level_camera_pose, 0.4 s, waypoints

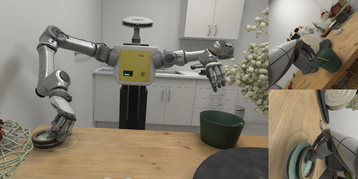R -259 318 553, -29 83 -48, 85 0 -52, 2, tips 18 38 123, 19 63 124, 7 48 68, -11 47 60. L 379 152 786, 9 84 -54, 27 50 82, 39, tips 14 -23 134, 25 -79 135, 6 -78 135, -11 -79 131. Camera 345, 1 23 97, 100 -5 0
R435579388471583452585500448002t500500500i500500500m500500500r500500500 L595538446509584446527550582039t500500500i500500500m500500500r500500500

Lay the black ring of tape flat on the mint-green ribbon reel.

R435579388471583452585500448011t499494500i499507500m500499506r500498505 Lt500501500
